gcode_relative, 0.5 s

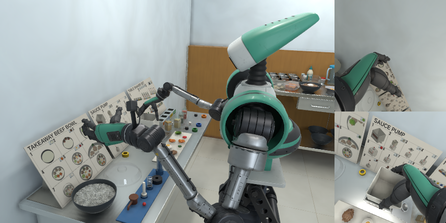R 551 -449 188, 2 28 -96, 100 -9 0, 96, tips 15 -14 122, 21 107 124, 4 103 126, -12 103 121, -28 106 100. L 478 248 471, 56 -83 10, -81 -51 28, 96, tips 15 12 123, 21 -106 124, 4 -106 125, -13 -107 122, -28 -104 102. Base. Camera 83 987 797, 22 -91 -35, -97 -24 1

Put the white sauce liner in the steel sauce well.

T1 G91 G1 X-0.3 Y0.4 Z-12.1 A0.3 B0.0 C-0.2 S88.7
